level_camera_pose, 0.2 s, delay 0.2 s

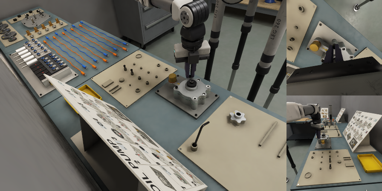R 118 457 545, 0 100 1, 100 0 2, 8. Base. Camera 527, -9 71 70, 99 13 0
R530614386500600501600500502008 B500500500

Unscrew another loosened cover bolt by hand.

R530614386499600501600501502023
